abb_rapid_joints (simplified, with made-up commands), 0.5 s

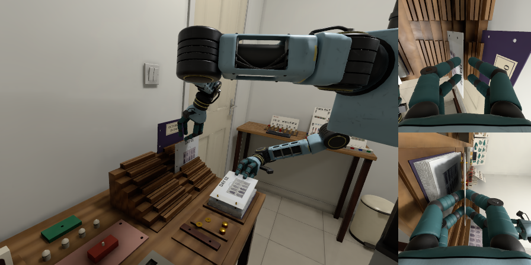R joints 26 3 -48 46 113 -70 -116, 371 115 70, -28 95 -15, -7 14 99, 0, tips 19 -5 130, 19 6 131, -19 6 130, -19 -5 131. L joints 89 58 -102 105 -117 72 79, 538 291 218, 35 17 -92, 84 39 38, 12, tips 18 14 131, 19 -14 131, -19 -14 131, -19 14 131. Torso joints 812. Base. Camera -101 684 454, 78 -56 -28, -56 -83 8
T_ROB_R: MoveAbsJ [25.8,3.3,-48.3,46.5,113.1,-70.4,-116.5], v10, fine, tool0;
T_ROB_R: g_MoveTo 0.0;
T_ROB_R: Set_thumb [18.5,-4.8,130.1];
T_ROB_R: Set_index [18.6,6.2,130.7];
T_ROB_R: Set_middle [-18.6,6.0,130.3];
T_ROB_R: Set_ring [-18.6,-4.9,130.5];
T_ROB_L: MoveAbsJ [88.8,58.0,-102.1,105.2,-117.0,72.1,79.0], v10, fine, tool0;
T_ROB_L: g_MoveTo 11.7;
T_ROB_L: Set_thumb [18.4,14.0,131.4];
T_ROB_L: Set_index [18.6,-13.9,131.2];
T_ROB_L: Set_middle [-18.6,-14.2,131.1];
T_ROB_L: Set_ring [-18.6,13.8,131.1];
Set_torso [812.0];
Set_base [0.0,0.0,0.0];

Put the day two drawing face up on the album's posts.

T_ROB_R: MoveAbsJ [25.9,3.4,-48.6,46.7,112.5,-69.7,-116.0], v10, fine, tool0;
T_ROB_R: Set_thumb [18.5,20.8,113.1];
T_ROB_R: Set_index [18.6,-32.5,98.3];
T_ROB_R: Set_middle [-18.6,-31.0,97.8];
T_ROB_R: Set_ring [-18.6,32.5,98.0];
T_ROB_L: MoveAbsJ [88.7,57.8,-102.1,104.9,-117.3,71.8,79.0], v10, fine, tool0;
T_ROB_L: g_MoveTo 12.1;
T_ROB_L: Set_thumb [18.5,14.1,131.4];
T_ROB_L: Set_index [18.6,-13.6,131.3];
T_ROB_L: Set_middle [-18.6,-14.1,130.7];
T_ROB_L: Set_ring [-18.6,13.6,131.1];
